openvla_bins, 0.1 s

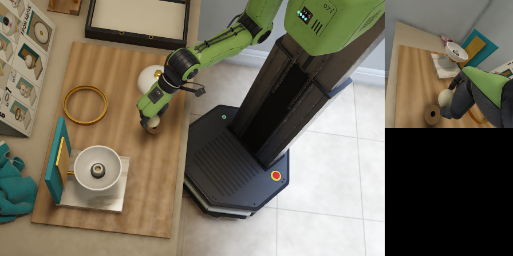R -121 -25 1368, -15 41 90, -76 54 -37, 25, tips 15 18 124, 16 72 126, 7 45 63, -10 43 56. Base. Camera 1357, 15 -40 -90

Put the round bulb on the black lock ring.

120 135 114 128 127 126 27 128 128 128 128 128 128 128 128 128 128 128 128 128 128 128
